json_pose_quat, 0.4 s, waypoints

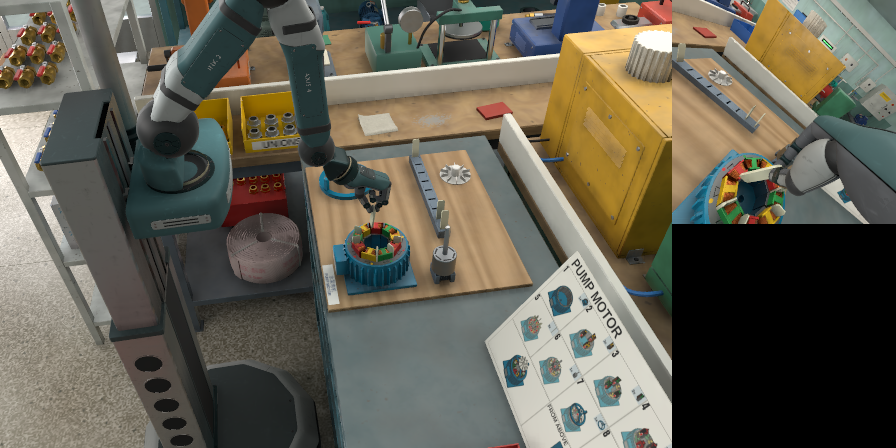R 463 24 200, 5 4 -100, 100 -3 5, 0, tips 16 39 124, 16 53 125, 6 45 63. Base. Camera 250 -994 1113, 9 73 -68, 99 -15 -4
{"arm": {"position": [0.463, 0.024, 0.200], "rotation": [0.005, 0.718, 0.695, 0.033], "gripper": 0.000, "thumb": [0.016, 0.039, 0.124], "index": [0.016, 0.053, 0.125], "middle": [0.006, 0.045, 0.063]}, "base": [0.000, 0.000, 0.000]}

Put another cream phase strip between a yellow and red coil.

{"arm": {"position": [0.463, 0.029, 0.195], "rotation": [0.014, 0.704, 0.710, 0.024], "thumb": [0.015, 0.047, 0.121], "index": [0.017, 0.044, 0.122]}}
